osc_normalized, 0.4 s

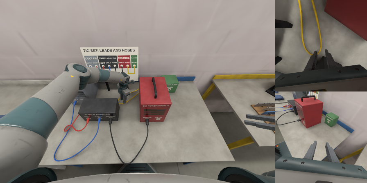R 379 -629 1103, 53 55 -64, 72 -70 -1, 39. L 670 129 877, -10 12 -99, -78 -63 0, 34. Base. Head 0 50. Camera 132 -4 1650, 64 0 -77, 0 -100 0

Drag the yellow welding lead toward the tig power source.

[0.000, 0.000, 0.000, 0.000, 0.000, 0.000, 0.38, -0.011, 0.005, -0.195, 0.003, -0.008, -0.026, 0.46, 0.000, 0.000, 0.000, 0.000, 0.000]
